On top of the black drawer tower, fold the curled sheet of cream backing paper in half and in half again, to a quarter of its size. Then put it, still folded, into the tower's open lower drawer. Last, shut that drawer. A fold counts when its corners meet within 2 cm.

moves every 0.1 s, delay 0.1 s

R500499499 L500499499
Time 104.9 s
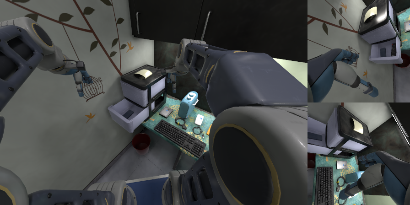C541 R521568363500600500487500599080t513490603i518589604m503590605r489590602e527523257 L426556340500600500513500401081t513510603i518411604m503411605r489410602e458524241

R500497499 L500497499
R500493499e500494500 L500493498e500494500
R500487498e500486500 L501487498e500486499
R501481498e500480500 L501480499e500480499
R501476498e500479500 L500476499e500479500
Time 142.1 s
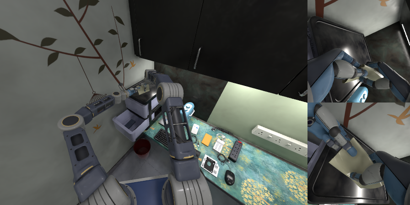C541 R478628442500600499455501589013t513528604i518553605m503554605r489554603e516567344 L466620439592485535523448418000t512467606i514457605m505463554r492465548e400604324

Rt500493500i500505500m500504500
Lm500500499
hold
hold
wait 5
R499497498501501500500 L501498498502499501500
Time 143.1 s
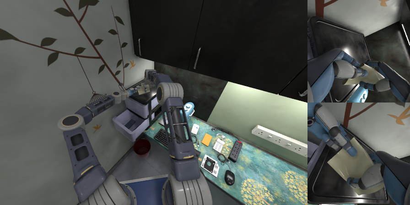C541 R478628442500600499455501589029t513518604i518561606m503561605r489561603e516567344 L466620439592485535523448418000t512467606i514457605m505462553r492464547e400604324

R498493497 L501497497505498504500
R497491497 L501496496507497506500
R498490497 L502496496508496506500
R498490497 L502495496509495506500
R497490497 L502495496509495506500
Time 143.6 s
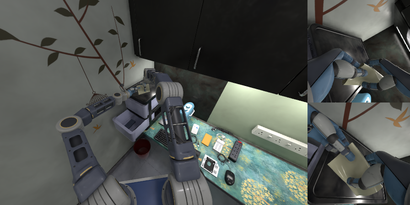C541 R477624441500600500456500590029t513518604i518561606m503561605r489561603e515566342 L466619438592489539531459414000t512467606i514457605m505462553r492464547e399605323

R497491497 L502496496509496506500
R498490497500501500500 L502496496509496506500
R498492498 L502496497507497504500
hold
hold
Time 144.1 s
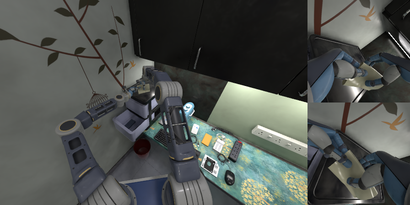C541 R475620441500600500456500590029t513518604i518561606m503561605r489561603e514565341 L467618437590491543540475412000t512467606i514457605m505462553r492464547e397610322

R501499498 L500498498
hold
hold
hold
L502500499503496503500
L502501500505492505500e503498503
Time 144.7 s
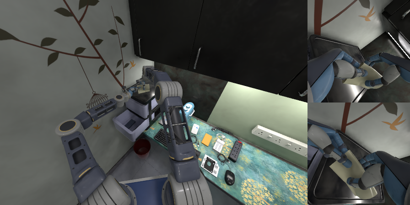C541 R475620441500600500456500590029t513518604i518561606m503561605r489561603e514564341 L467618436590491543540475412000t512467606i514457605m505462553r492464547e397610322

L503501500505491505500
L502501499505491504500
hold
L500499499501498501500
hold
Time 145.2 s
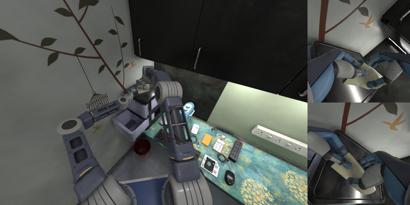C541 R475620441500600500456500590029t513518604i518561606m503561605r489561603e514565341 L467619437583494555553486417000t512467606i514457605m505462552r492464547e398610323

L501499499
hold
hold
Rt500505500i500494500m500495500r500494500
hold
Rt500505500i500493500m500495500r500494499
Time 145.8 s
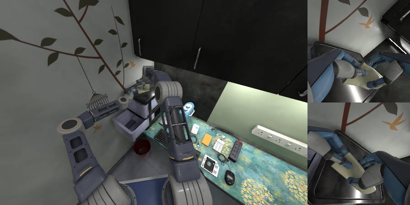C541 R475620441500600500456500590025t513521604i518558606m503558605r489558603e514565341 L467619437583494555554486417000t512467606i514457605m505462552r492464547e398609323

Rt500504500i500493500m500495500r501494499
Rt500504500i500493500m500495500r500494500
Rt500504500i500493499m500495500r500495500
Rt500504500i500493500m500495500r500495500
Rt500504500i500494500m500495500r500495500
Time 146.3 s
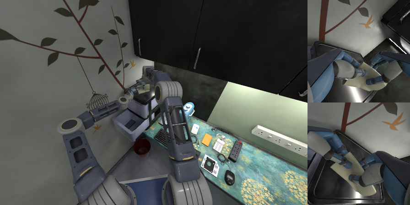C541 R475620441500600500456500590009t513527605i518547606m503551605r489550602e514565341 L467619437583494555554486417000t512467606i514457605m505462552r492464547e398609323

Rt500505500i500493499m500494500r500495500
Rt500505500i500493498m500494500r500495500
Rt500505500m500494500r500495500
Rt500506500m500494500r500494500
Rt500507499m500495499
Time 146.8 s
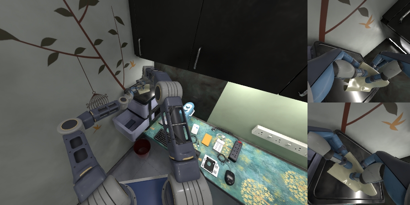C541 R475620441500600500456500590000t513531605i518542606m503542606r489542602e514565341 L467619437583494555554486417000t512467606i514457605m505462552r492464547e398609323

Rt500509497i499494498
Rt501515495i498490496m501495497
Rt501520493i498488495m501494497
hold
Ri499488495
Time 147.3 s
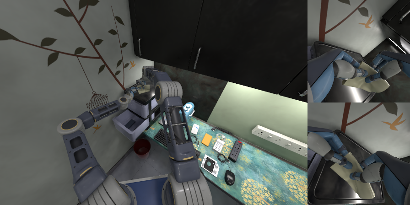C541 R475620441500600500456500590000t512532606i518542606m503541606r489538602e514565341 L467619437583494555554486417000t512467606i514457605m505462553r492464547e398609323

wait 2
Lt502481493i503514494
Lt501494498i501499500m500502510r500502503
Lt500517502i501481503m499495534r500505521
Lt501534500i501460500m498466549r498485548
Lt501539498i503460498m498452540r497455551
Lm499459517r498443530
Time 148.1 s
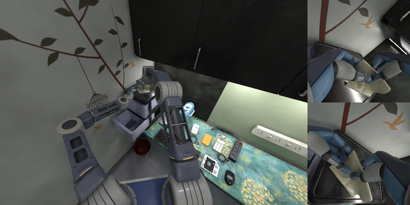C541 R475620441500600500456500590000t512532606i518542605m503541606r489538602e514565341 L467619437583494555554486417038t513489607i514428608m503447598r491463585e398609323

Lt500516496i503489497m500477502
Li501496499m501485499r501478497
Lm500492500r500490498
Lm500497500r500497500
hold
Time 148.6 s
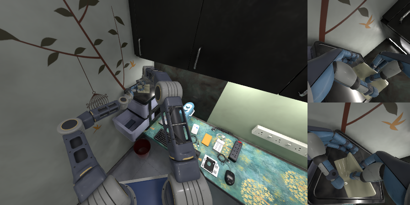C541 R475620441500600500456500590000t513532606i518542606m503540606r489538602e514564341 L467619437583494555554486417081t513510603i518411604m503410605r490408602e398609323

L494501495502503503500
L483505488506507507500r500501500
L480509482507507508500t500499501i500501501m500501500r500502500
L489512477506504507500
L503511474504498505500t500497501i500503501m500503500r500503500
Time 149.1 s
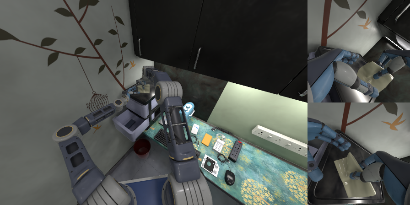C541 R475620441500600500456500590000t513532606i518542606m503540606r489538602e514564341 L461622432588498548548497412081t513511603i517412605m503411605r490411602e393616318

L513513472501493502500
L519513472500490501500t500495501m500501500r500503500
L521513475500489500500t500491502i500502500m500501500
L525509486500491500500t500496500i500502500m500505500r500504500
L529504502500494500500
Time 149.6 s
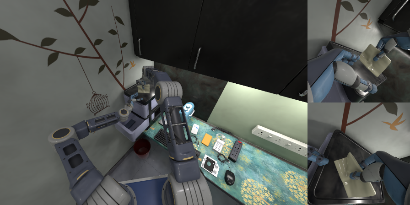C541 R475620441500600500456500590000t513532606i518542606m503540606r489538602e514565341 L469630419579500561561500421075t513503605i517418606m503413605r490415602e390616315

L532500513500496500500t500499499m500505500r500504500
L532499517500497500500m500504500
L524499513500498500500
L511499506i500495498m500501500
Lt500495501m500501500
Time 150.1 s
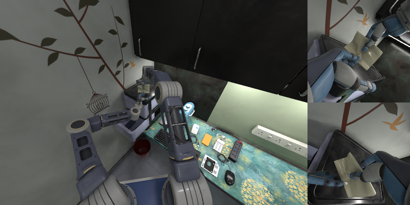C541 R475620441500600500456500590000t513532606i518542606m503540606r489538602e514565341 L483630425576500565565500424068t513501604i517420607m503420605r490419602e402615327

Lt499500500i500496498m500500501
R500499499 Li501498499m500500501
L499499501500502500500i501498499m500499500
L494499506500507500500t500501500i500497498m500500499
L491498509500511500500i500497498
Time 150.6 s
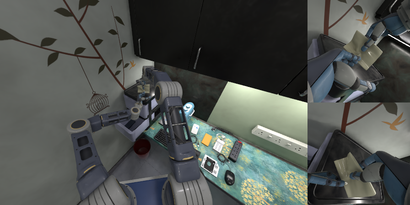C541 R475620441500600500456500590000t513532606i518542606m503540606r489538602e514565341 L483630426577500564564500423068t512501604i518421607m503420606r490419602e402615327

R501499498 L490498510500511500500i500497498
L490498510500510500500t500496500i500494498m500501500r500503500
L490498510500509500500t500490500i500497499m500502500
L491498509500507500500t501485500i500501500m500504500
L492496509500505500500t500504500i500498498m500499500r500498500
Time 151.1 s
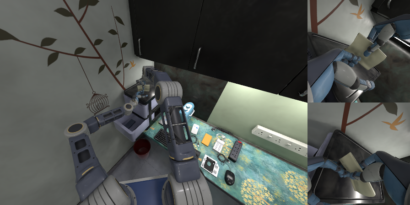C541 R475620441500600500456500590000t513532606i518542606m503541606r489538602e514564341 L478630432588500548548500412060t513494605i517422607m503422605r490422602e399619324

L494494509500503500500i501495497
L495492508i501494496
L496492505i501496496
L498495502
Li500499499
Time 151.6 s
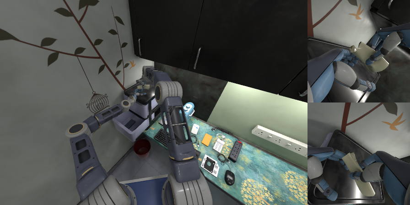C541 R475620440500600500456500590000t513532606i518542605m503541606r489538602e514564341 L475627436590500544544500410068t512500605i518419603m503421605r490420602e400621325

Li500501500
Li500502501
L503500497500498500500i500502502
L508503495500495500500
L513504495501493500500i500500502
L514504496501493500500
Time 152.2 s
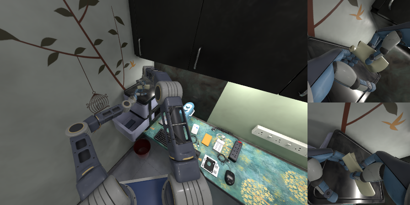C541 R475620440500600500456500590000t513532606i518542605m503541606r489538602e514564341 L476628436588500548548500412067t512501605i518420604m503421605r490420602e401619325

L514502498500493500500
L514500501500493500500
L511498504500495501500
L504495506500497500500
L499492506
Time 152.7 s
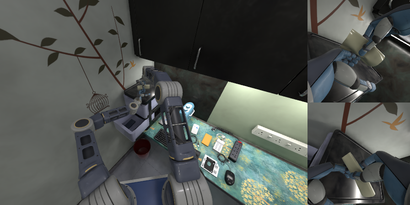C541 R475620440500600500456500590000t513532606i518542605m503541606r489538602e514564341 L483629437581500558558501419068t512501605i518420606m503421605r490420602e406616330

L496489505
L496490503
L497494501i500500499
L499497500
hold
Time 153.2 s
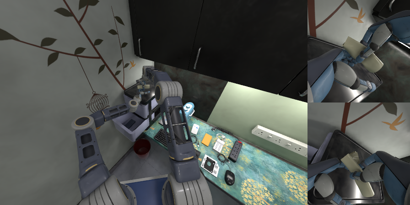C541 R475620441500600500456500590000t513532606i518542605m503541606r489538602e514564341 L481626439581499559559500419067t512501605i517421606m503421605r490420602e407613331

hold
Li501498500
L498498498500504501500
L493497498500512501500
L488497498500517500500
L486497498500519500500
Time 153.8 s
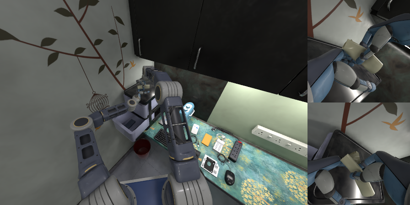C541 R475620440500600500456500590000t513532606i518542605m503541606r489538602e514564341 L480625439585500552552500415068t512501605i518420605m503421605r490420602e405615329

L487497497500517501500t500499500i500501500m500501500r500502500
L489495497500513501500i500502500
L490493496500508500500t500495500i500506500m500505500r500505500
L491491495500501500500m500505500r500505500
L494492496t500498500i500502500m500501500r500507500
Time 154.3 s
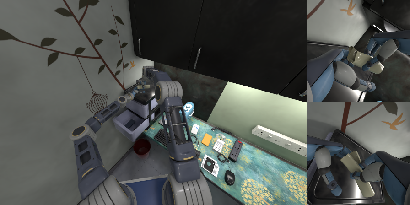C541 R475620440500600500456500590000t513532606i518542605m503541606r489538602e514564341 L474623437596501528528500404064t513499605i518423605m503423605r490422602e402627326

L498496497t500493500i500505500m500502500r500506500
Lt500497500i500503500m500501500r500505500
L500498499t500492500i500506500m500503500
Lt500502500i500500501m500501500r500496500
L500498499499500499500t500499500i500503500m500501500r500502500
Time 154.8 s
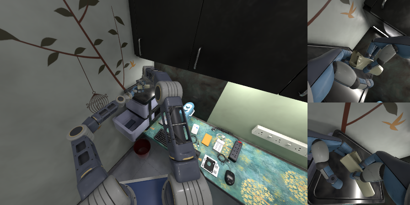C541 R475620440500600500456500590000t513532606i518542605m503541606r489538602e514564341 L472622437596501529529500404052t513492605i517427605m503426605r490431602e400625325

L498498499498500499500t500502500i500502500m500502500r500499500
L496498499497500499500t500498500i501500500m500501500r500503500
L496498500496501499500t500491499i500503500m500503500r500503500
L496498500496501499500t500496500i500505500m500505500
L496497500496501499500t500498500i500505500m500505500
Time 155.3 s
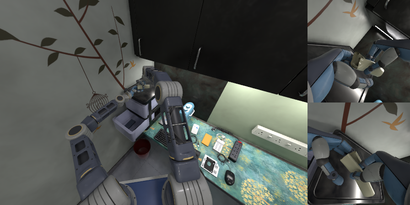C541 R475620440500600500456500590000t513532606i518542605m503541606r489538602e514564341 L471621437596500529529495404048t513489605i517429605m504429605r490432602e400622325

L496497499496501499500t500498500i500505500m500505500r499504500
L496498499496501498500i500505500m500504500
L496498500496500498500t500495500i500503500m500501500r500504500
L496498500496500499500t500497500i501504500m500504500r500503500
L497498499t500495500m500502500r500505500
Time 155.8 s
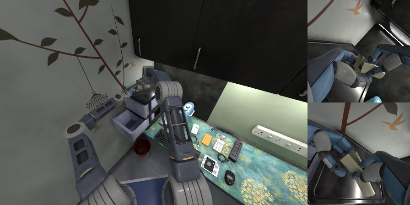C541 R475620440500600500456500590000t513532606i518542605m503541606r489538602e514564341 L469621438596500527527487405036t513484604i517435605m504435605r489437602e399619325

L499498499499501500500t501488497i500508498m500505499r500505500
Lt500497500i500503500m500501500r500504500
Lt500503500i500501500m500501500r500498500
Lt500501500r500502500
Lt501491498i500505499m500503499
Lt501483496i500509498m500505499
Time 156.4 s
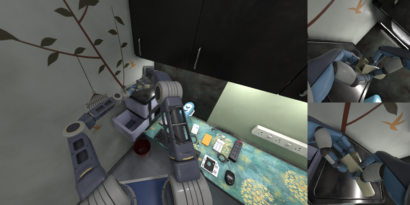C541 R475620440500600500456500590000t513532606i518542605m503541606r489538602e514564341 L468620438596500526526484405027t513479604i518440605m504439605r489441602e399617325

Lt501483495i500510498m500505499
Lt501487496i500509498m500504499r500502500
Li499507498m500504499r500503500
Lt500494498i499506498r500504500
Lt500494498i500506499m500503500
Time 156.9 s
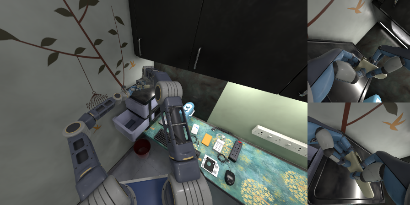C541 R475620440500600500456500590000t513532606i518542605m503541606r489538602e514564341 L468620438596500526526484405004t514463600i518448604m504446603r489445602e400617325

Lt500494498i500506499r500503500
Lt500493497i500507498m500503500
L500498499t500492497i500508498m500503500r500503500
Lm500503500
hold
Lt501491496i499508497m500503499r500502500
Li499509497
hold
hold
Lt501490496m500503499r500501500
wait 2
Lt501490496i500510497
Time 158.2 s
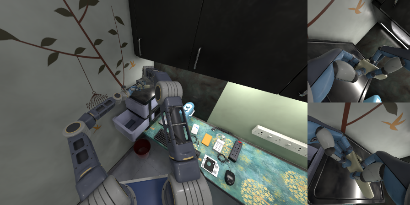C541 R475620440500600500456500590000t513532606i518542605m503541606r489538602e514564341 L468620438596500526526484405000t514462602i517450605m503451604r489454602e400617325

hold
Lm500503499r500501500
Lt501489495m500504499
hold
Li500511496r500501500
Rt501513495i499493497m501498498r500503500
R500499498501499500500t500503498i500505501m500506499r500506499
Rt500496499i500509500m500510499r500510500
Rt500494499i500510500m500510499r500511501
R501499499t500493500i500509499m500507500r500508501
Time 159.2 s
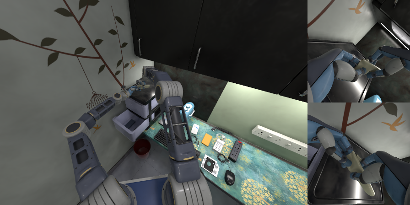C541 R475620440500600501455499590003t513531605i518546605m503548605r489546602e514564341 L468620438596500527526484405000t514462602i518451605m503452604r489455602e400617325

R501498499t500497500i500508500m500503500r500504500
R500493499i500506500 Lt500488495
R500488499m500499500
R501486499
R501486498i500500501 Lm500504499r500501500
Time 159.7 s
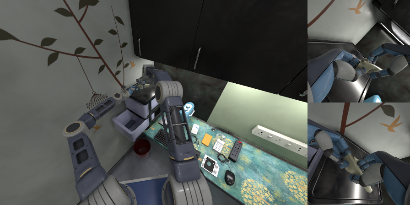C541 R475617441500600501456499590014t513527604i518555605m503552605r489552602e514564341 L468620438596500526526484405000t514462602i518450605m503452604r489455602e400617325

R501485498i500498501
R502486498500501500500t500494500i500503500m500507500r500507500
R504488499500505500500 Li499512496m501504498
R507489499500509500500t500495500 Lt500488495
R509489498500511500500t500491500i500508500m500508500r500508500
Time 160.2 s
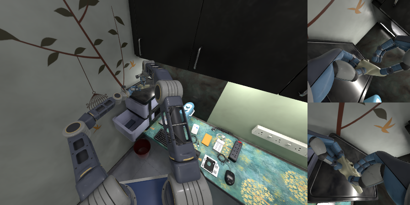C541 R476611440500600501460499592022t513522604i518558605m503557605r489558602e514562340 L468620438596500526526484405000t514462602i518451605m503453605r489456602e400617325

R509489499500511500500m500507500
R506493499500507500500 Lt501487494m500504498r500501500
hold
hold
hold
R499500499500498500500t500498500i500502500m500502500r500502500 L500499499506500502500
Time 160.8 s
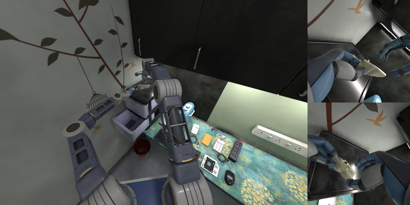C541 R479608440500600500472500596038t512514604i518565605m503565605r489565602e512560338 L468620438596500526526484405000t514462602i518450606m503453605r489457602e400617325

R497500500500497500500t500496500i500504500m500504500r500504500 L500499499512500503500
R497501500500497500500i500503500 L501500499514500504500
R497501500500497500500t500496500i500504500m500504500r500504500 L501499498515500504500
R498500500500496500500t500497500 L501499498515500504500
R497500500500496500500t500496500i500503500m500503500r500504500 L500499499515500504500
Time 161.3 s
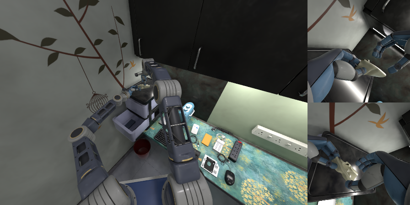C541 R478608441500600500468500595046t512510604i518569605m503569605r489569602e512562339 L468620438596500526526505404000t514462602i518450606m503453605r489457602e401630325

R497501500500497500500i500502500 L501499499514500504500
R497501500500497500500 L500500499513500504500
L500499499509500503500
hold
hold
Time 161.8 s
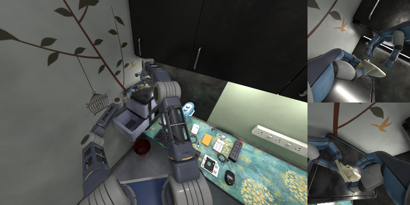C541 R476609442500600500462500593052t512507605i518572605m503572605r489573602e512564341 L468621438596501527525529408000t515462602i518450606m503453604r489457602e408644325

hold
R499504500500497501500t500499500i500501500m500502500r500501500
R497509502500494501500 L501499498
R498513502500495500500i500501500
R499515500500497500500
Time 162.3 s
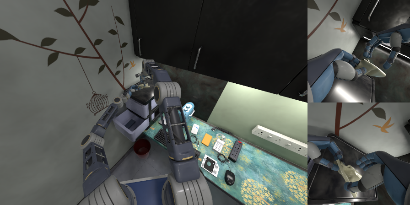C541 R476611443500600500458500591054t512506605i518572605m503573605r489573602e513566342 L468621438596501527525529408000t515462602i518450606m503453604r489457602e408645325

R500516498
R501515498i500499500r500496500
R501508498t501505500i500497500m500498500r500494500
Rt500505500i500495500m500495500r500496500
R501499499500501500500t500504500
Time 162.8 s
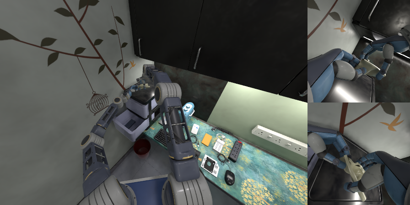C541 R475619443500600500456500590053t512507605i518572605m503573605r489570602e514567343 L468621438596501527525529408000t515462602i518450606m503453604r489457602e408645325

Rt500502500i500498500m500499500r500496500
R501499498500501500500t500508499i500495500m500499500r500495500
Rt500504500i500495500m500495500r500495500
R501499498500501500500t500504500i500495500
R501499498t500503500i500495500m500495500r500495500
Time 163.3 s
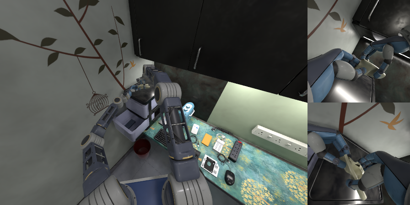C541 R476619443500600500457500590039t513515604i518565605m503568605r489564602e514567343 L468621438596501527525529408000t515462602i518450606m503453604r489457602e408645325

R501499498500501500500t500504500i500496500m500495500
R501499498t500504500i500495500m500495500r500494500
R501499498500501500500t500504500i500496500m500495500
Rt500504500i500495500m500495500r500495500
R501499498500501500500t500504500m500495500
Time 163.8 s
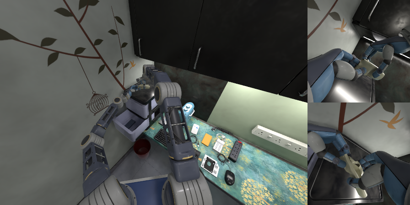C541 R476619442500600500459500591027t513519604i518558605m503560605r489558602e514566342 L468621438596501527525529408000t515462602i518450606m503453604r489457602e408645325

Rt500504500i500495500m500495500r501495500
R501499498500501500500t500504500m500495500
R502499498t500505500
R504499498501501500500t500505500
R505499499501502500500t500507498i500495499m500498499r500494499
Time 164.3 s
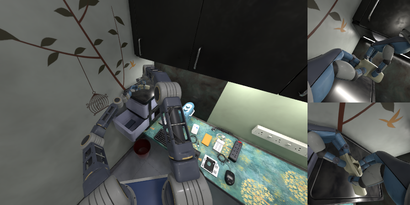C541 R476619442500600499460501592016t513524605i518552605m503552605r490552603e513566342 L468621438596501527525529408000t515462602i518450606m503453604r489457602e408645325

R506499500500502500500t501513496i500491498m500496499r500493500
R507499501500502500500t501515495i499490497m501494498
R507499501500502500500
R507499500500502500500t500508497m500497499r500497499
R508499500t499503499i500497499m500499500 Li499513495
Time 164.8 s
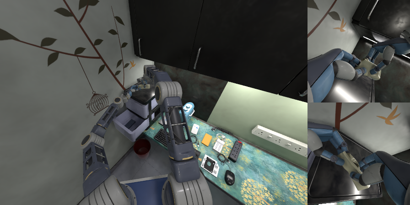C541 R479619443499600500463500593001t515534603i517546604m504547604r490546603e514565342 L468621438596501526525529408000t515462602i518450606m503453605r489457602e408645325

R509498501500502499500t498501500i500498500m500500501
Rt498499500i500499500m500501501r500498500
R503499500r500498500
Rt497499500r500498500
hold
